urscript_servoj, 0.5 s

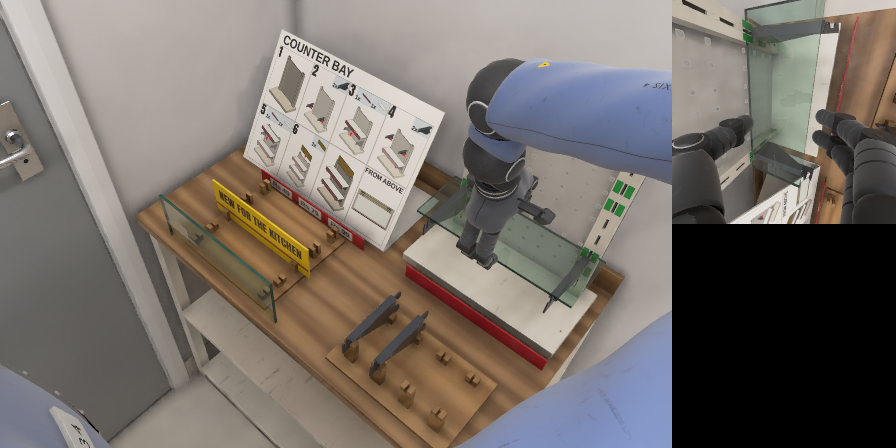R joints 109 27 -122 110 -59 -17 -7, 821 -103 194, 43 -1 -90, -90 5 -43, 80, tips 0 -52 177, 15 50 178, -15 50 178. Torso joints 681. Camera 152 -312 934, 50 43 -75, 65 -76 0
servoj([1.9047, 0.4741, -2.1295, 1.9272, -1.0367, -0.2982, -0.1225])
rq_move(122)
set_thumb([0.000, -0.052, 0.177])
set_index([0.015, 0.050, 0.178])
set_middle([-0.015, 0.050, 0.178])
set_torso([0.681])

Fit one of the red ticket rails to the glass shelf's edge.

servoj([1.9032, 0.4861, -2.1282, 1.9812, -1.0623, -0.2794, -0.0852])
rq_move(162)
set_thumb([0.000, -0.039, 0.177])
set_index([0.015, 0.037, 0.178])
set_middle([-0.015, 0.037, 0.178])
